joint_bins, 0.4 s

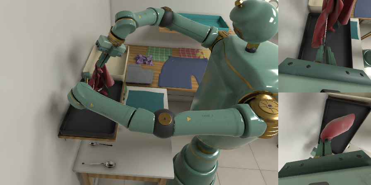R joints 108 15 -89 73 -126 93 94, 599 -40 549, 50 12 -86, -75 -44 -50, 3. L joints 84 10 -69 34 133 -90 -53, 634 46 414, 7 -66 -75, -98 8 -17, 12. Torso joints 504. Base. Camera 428 645 1028, 0 -74 -68, -100 -4 5

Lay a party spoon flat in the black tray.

128 128 128 128 128 128 128 8 128 127 129 125 129 126 127 15 128 128 128 128
